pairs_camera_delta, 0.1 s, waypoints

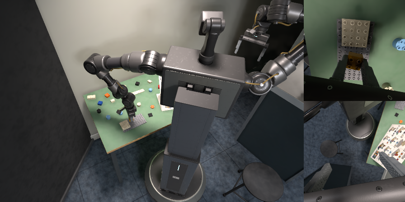R 507 -245 1069, -13 77 62, -84 -42 35, 110. L -155 126 1491, -1 65 76, -35 -71 61, 30. Base. Camera 2022, 1 -65 -76

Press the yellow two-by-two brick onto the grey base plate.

R: position x=+0 y=+0 z=+0 rotation rx=+0.0 ry=-0.4 rz=-0.3 | L: position x=+23 y=+32 z=+3 rotation rx=+0.0 ry=-5.3 rz=-6.4 grip=-30 | base forward=+0 left=+0 turn_left=+0.0
